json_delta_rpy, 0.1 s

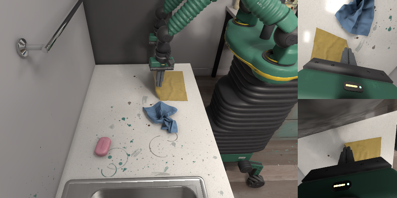R 562 -113 1006, 7 0 -100, -100 2 -7, 2. L 568 138 1006, 7 0 -100, 99 13 7, 2. Base. Camera 643 957 1642, -2 -74 -67, -100 3 0

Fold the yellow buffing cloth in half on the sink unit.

{"right": {"position": {"x": -20.1, "y": 2.6, "z": -3.1}, "rotation": {"roll": -0.4, "pitch": -0.5, "yaw": -0.3}, "grip": 0.00}, "left": {"position": {"x": -18.1, "y": 2.3, "z": -2.3}, "rotation": {"roll": -0.1, "pitch": -0.4, "yaw": 2.1}, "grip": 0.01}}
